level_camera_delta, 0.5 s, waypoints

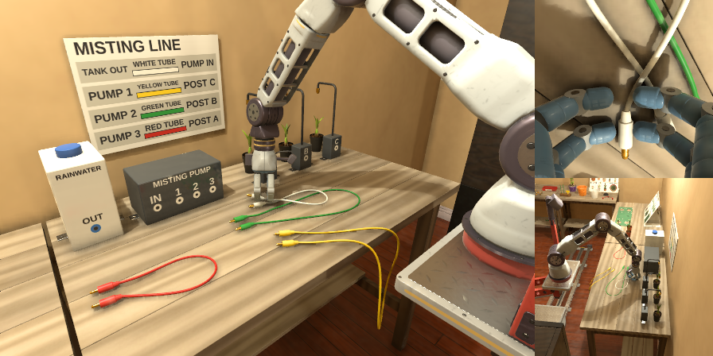R -19 441 804, -3 99 -14, 2 -14 -99, 16, tips 18 -16 130, 18 16 130, -18 16 131, -18 -16 130. Base. Camera 443, -1 42 91, 100 2 0

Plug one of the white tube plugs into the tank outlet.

R499498498516509523508t500497500i500505500m500502500r500498500 B500500500
